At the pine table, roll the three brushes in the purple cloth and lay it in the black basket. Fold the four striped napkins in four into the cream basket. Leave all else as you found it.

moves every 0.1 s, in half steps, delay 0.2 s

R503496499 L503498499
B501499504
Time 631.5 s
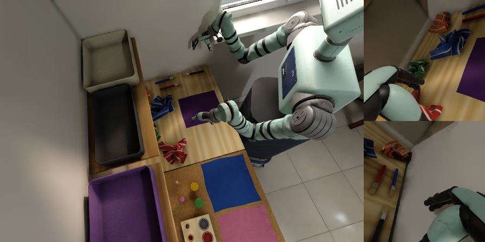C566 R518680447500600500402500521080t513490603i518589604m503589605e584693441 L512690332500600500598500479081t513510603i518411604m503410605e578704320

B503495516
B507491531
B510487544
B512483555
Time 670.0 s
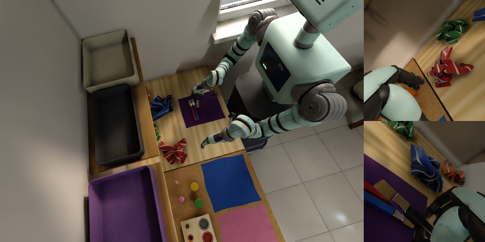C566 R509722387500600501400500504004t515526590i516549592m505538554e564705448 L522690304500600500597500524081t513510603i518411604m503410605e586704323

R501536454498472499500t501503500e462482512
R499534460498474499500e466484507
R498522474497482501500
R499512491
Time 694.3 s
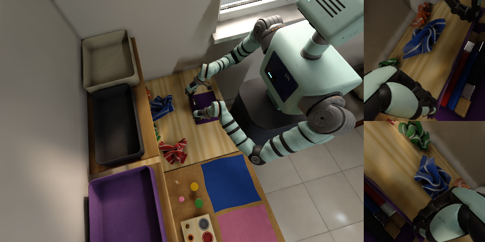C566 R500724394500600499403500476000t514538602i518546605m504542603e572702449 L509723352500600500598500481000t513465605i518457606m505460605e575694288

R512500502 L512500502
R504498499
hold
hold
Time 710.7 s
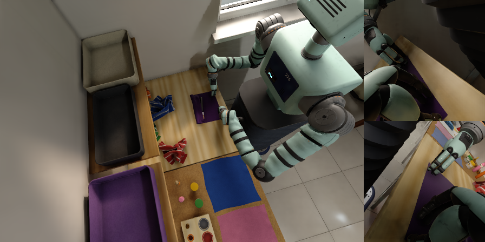C566 R536733404500600500498500400025t512520604i518558605m504559605e601706442 L545733360500600501515501401027t512480605i518441605m504442605e574684269

R503498499t501502500i500498500m500498500 L500500500t500497500i500503500m500503500
R501498496t501505500i500495500m500496500 L501500504t500495500i500505500m500505500
R502498494 L500500506
R504498495t500504500i500495500m500496500 L501500504t500495500i500505500m500505500
R504500495t500503500i500495500m500496500 L501500504t500495500i500505500m500505500
R502500494t500503500i500495500m500496500 L500500506t500495500i500505500m500505500
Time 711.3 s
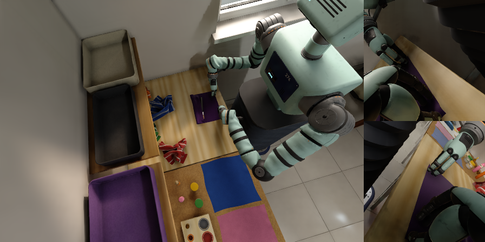C566 R536733403500600500498500400018t513524604i517554605m504555605e601706442 L545732361500600501515501401019t513478605i518445605m504446605e573684270

R502498494t500503500i500495500m500496500 L500502506t500494500i500505500m500505500
R504500495t500504500i500495500m500496500e499498510 L501502504t500494500i500505500m500505500
R504500495i500495500m500496500e496496518 L501502504t500493500i500505500m500505500
R501498496t500504500i500495500m500496500e497496516 L500502506t500492499i500506500m500506500
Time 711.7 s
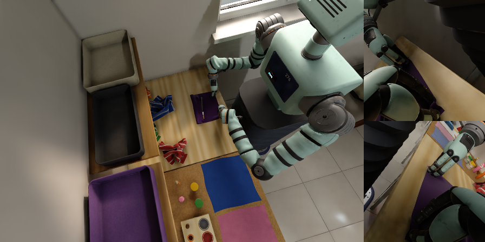C566 R536733402500600500498500400009t513527604i517548605m504551605e601706441 L545732362500600501515501401010t512474605i518451605m504452606e573684271

Rt500504500i500495499m500496500 Lt500492499i500506500m500506500
R502500501t500504500i500495499m500496500 L501502503t500492499i500506499m500506499
Rt500504500i500495499m500496500 Lt500493499i500506498m500505499
Rt500505500m500496500 Lt501495499i500503499m500501499
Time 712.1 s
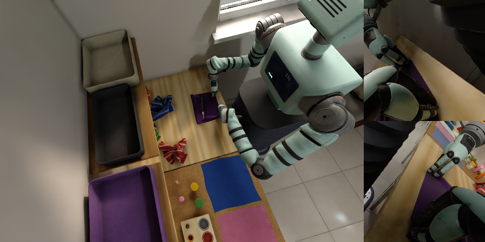C566 R536733401500600500498500400001t513531604i517543605m504546605e601705444 L545732363500600501515501401000t512468605i518456606m504458606e572684272

Rt500505500i500497499m500496500 Lt501491497i499506498m500503498
Rt500506500m500495500 Lt502487496i499509497m500505498
Rt500508499 Lt502484494i498511495m500506497
Rt501509498m500499499 Lt503475489i497516492m501509495
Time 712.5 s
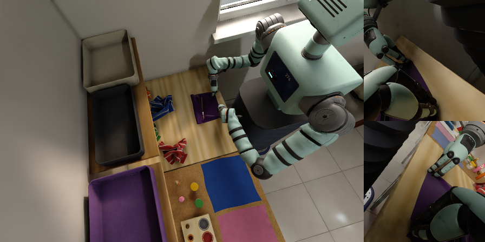C566 R536733401500600500498500400000t512533605i518541605m504541605e601705444 L545732363500600501515501401000t512467605i518458606m504458606e572684272

R500500500t502517493i499491496m500497497 Lt505468484i496521489m501511494
R498496499t503526487i498484492m501493495 L498496499t505468483
R496490499t504531483i497479489m501490494 L498490499m499511494
R496486499 L496484499
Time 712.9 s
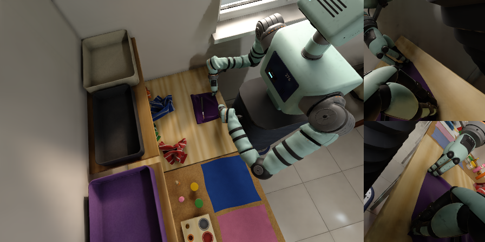C566 R536733401500600500498500400000t512537605i518541605m503540605e601705445 L545732363500600501515501401000t512467605i519459605m505459606e572684272

R498484499i497480489m499491495 L497482497i496520489m501512493
R499484497t505526485 L499484497
R496484499 L498484499t505468483
R492480499t502505498i499498499m500499499 L491480497
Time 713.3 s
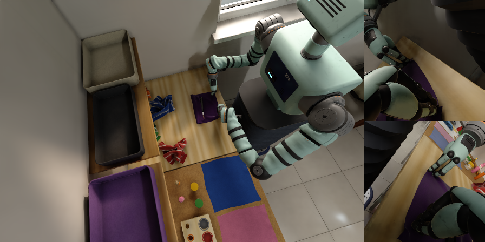C566 R535731401500600500498500400000t511540603i518539604m504540604e599705446 L543730362500600501515501401000t512466605i519459605m503460605e571683271

R487476496t503507497i499497498 L485476495
R483474494t503509497i499495498m500498499 L485474495
R483472494t503516493i499488495m500495498 L485474495
R485472495t504518491i498486494m500494497e468498506 L485474495
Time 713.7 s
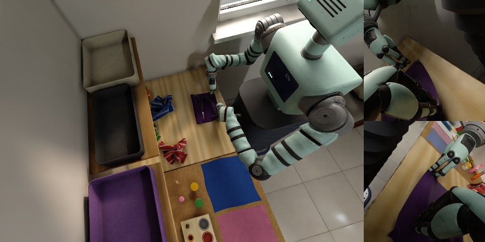C566 R532727401500600500498500400000t511539604i518542605m504541605e594705448 L541726362500600501515501401000t512466605i518459605m503461605e569681271

R485472495t502508497i499492497m500497499e469498504 L484472497
R485474495t502499501i499500500m501500500e468496506 L484472497
R485476495t502496501i499502500m501501500 L485476495
R491484497 L491484497
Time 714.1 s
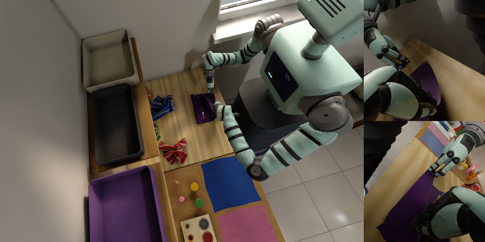C566 R528721399500600500498500400000t511540603i519539605m503541605e587704450 L537720361500600501515501401000t512466605i518459605m503461605e565677270

Rt502504499i499497499m500498499
Rt503513495i499492497m500495498
Rt504515494i499491496m500495497
Rt503505499i500497499m501498499
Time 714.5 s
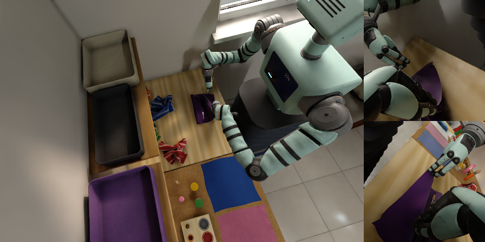C566 R526719399500600500498500400000t511538604i518540605m503542605e583703452 L535718360500600501515501401000t512466605i518459605m503461605e564674270

Rt502497501i500502501m501500500
hold
hold
Rt502501500i499499500m500498499
Rt502505499i499497499m500497499
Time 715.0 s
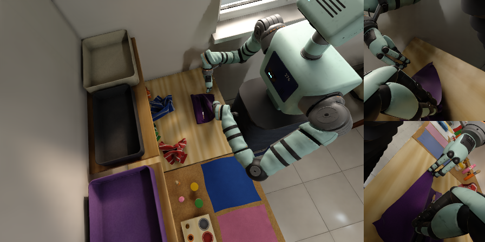C566 R526719399500600500498500400000t511538604i518541605m503542606e583703452 L535718360500600501515501401000t512466605i518459605m503461605e564674270

Rt503507498i499495498m500497498
Rt503507497m500496498
Rt502503499i499497499m500497499
Rt503507497i499494498m501496498
hold
Rt503503499i499497499m501498499
Rt502502500
Rt503503499i499497499m500497498
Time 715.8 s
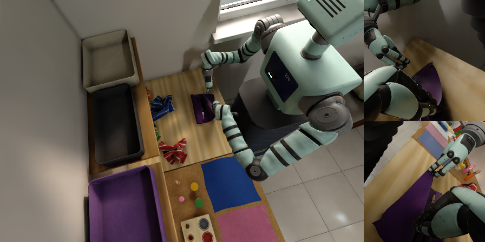C566 R527719399500600500498500400000t510539604i518541605m504543606e583703452 L535718360500600501515501401000t512466605i518459605m503461605e564674270

Rt503504499
hold
Rt503506498i500496498
hold
Rt503508497i499494498m501496498
Rt504515493i498490495m501493496
Rt504515493i498489495
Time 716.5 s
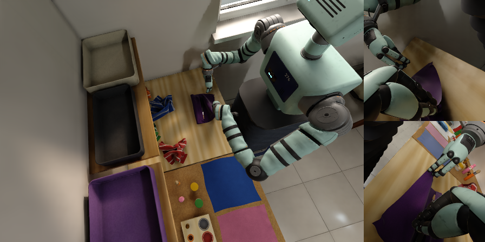C566 R527719399500600500498500400000t511541603i518540605m503543606e583703452 L535718360500600501515501401000t512466605i518459605m503461605e564674270

Rt504514494i499490496
Rt505515493i500490495e503506486
Rt504513494i499491496e507514467
Rt504509496i500494497m500494497e507516460
Rt504513494i499491496m500493496
Rt503510496i498493497m500494497
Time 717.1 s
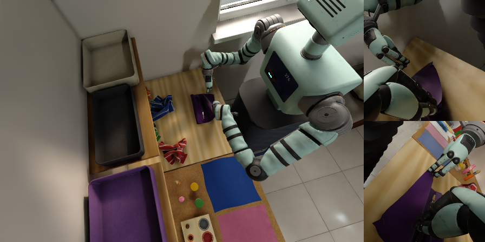C566 R527719399500600500498500400000t510542603i517539604m504543606e584704448 L535718361500600501515501401000t512466605i518459605m503461605e564674270

Rt504513494i498492496m501493496
Rt503506498i499496498m501495498
hold
Rt504512494i499492496m501493497
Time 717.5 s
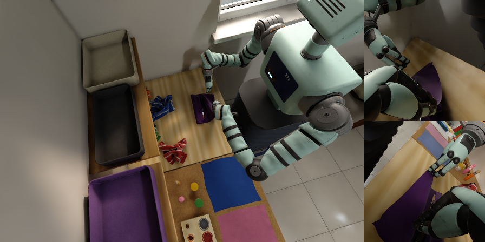C566 R527719399500600500498500400000t510542603i517539604m502543605e585705445 L535718360500600501515501401000t512466605i518459605m503461605e564674270

Rt504512495
Rt504511495i499492497
hold
R506504500t505508497i501495498m501496497
R512514496500502500500t504494500i501507501m500506499
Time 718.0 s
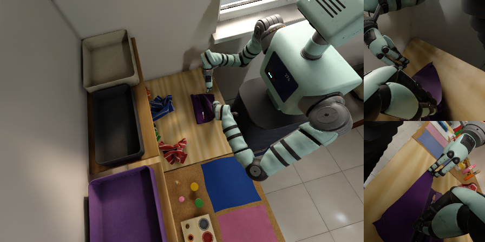C566 R527719399500600500498500400000t509542603i516539604m502543606e584705445 L535718360500600501515501401000t512466605i518459605m503461605e564674270

R515520492500504500500t504482502i501519502m500515500
R515522492500506500500t503477502i501522501m501518500e532508469
R515522492t503477502m501513500e531506477
R517522493500504500500i500510500m501508500e527500496
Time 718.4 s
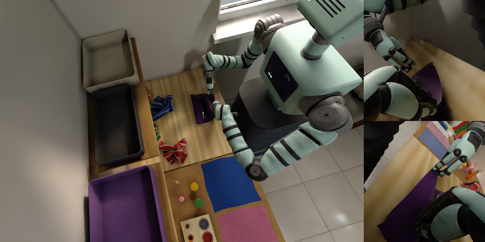C566 R529723398500600500496500400002t511534603i518548605m502551605e588706443 L535718360500600501515501401000t512467605i518459605m503461605e564674270

R514520496500504500500e522500503
R510520497
R507520498
R507518498e511498499
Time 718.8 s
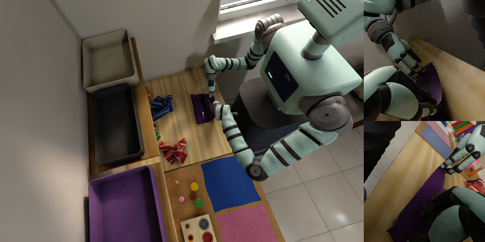C566 R531728397500600500493500400032t513517604i518562606m503562605e595707441 L535718360500600501515501401000t512467605i518459605m503461605e564674270

R504514499e505496510
R502510501e502496513
R503508499e502498507
R502508501
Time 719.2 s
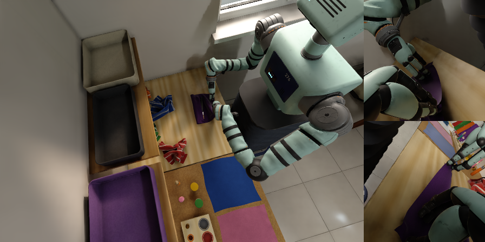C566 R532732397501600500493500400033t513517604i518562606m503562606e597707440 L535718360500600501515501401000t512467605i518459605m503461605e564674270

R502504501
hold
Ri500501500
hold
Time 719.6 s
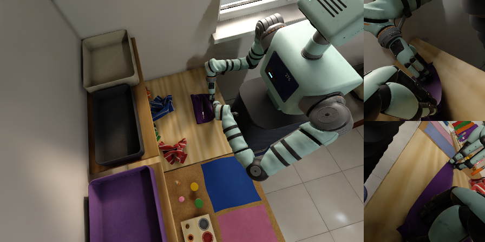C566 R532733397500600499493499400032t513517604i518562606m503562605e597706441 L535718360500600501515501401000t512467605i518459605m503461605e564674270

hold
Ri500501499
hold
Ri500499500m500499500
R502502501t500504500i500496500m500495500
hold
R502502501i500496500 Lm502510494
R503502499t500504500i500496500m500496500
Rm500496500
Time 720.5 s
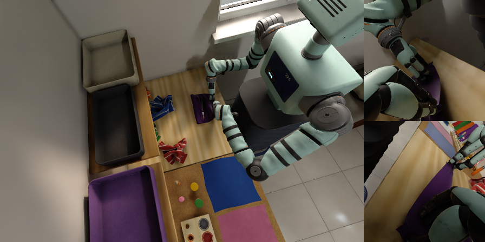C566 R532734397500600499493499400028t513518604i518560605m503559605e597706441 L535718360500600501515501401000t512467605i518459605m503461605e564674270

R503502499i500496500m500496500
Rt500504500i500496500m500496500
Rm500496500
R503502499t500504500i500496500m500496500
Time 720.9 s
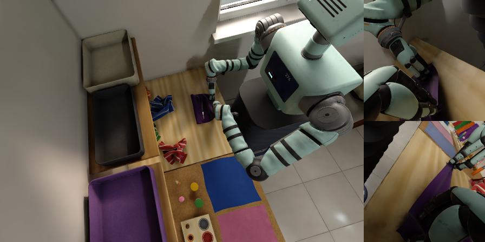C566 R532734396500600500493500400022t512520604i518556605m503555605e597706441 L535718360500600501515501401000t512467605i518459605m503461605e564674270

Rt500504500i500496500m500496500
Rt501504500i500496500m500496500
R503502499t501504500i500496500m500496500
Rt500504500i500495500m500495500
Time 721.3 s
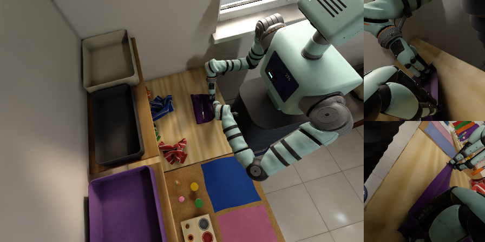C566 R533734396500600500493500400016t512523604i518552605m503551605e597707441 L535718360500600501515501401000t512467605i518459605m503461605e564674270

R502504501t500504500i500495500m500495500
Rt500504500i500494500m500495500
Rt500504500i500499499m500495500
Rt500504500i500500499m500495500
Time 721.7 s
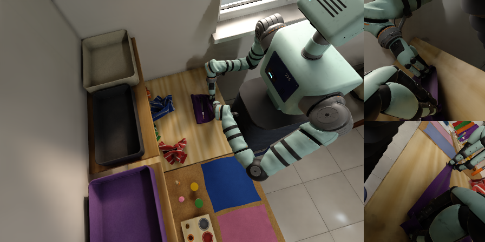C566 R533733395500600499493499400007t513527604i518549606m503545605e597707441 L535718360500600501515501401000t512467605i518459605m503461605e564674270

Rt500504500m500495500
Rt500505500
Rt500505500m500499500
Rt500506500
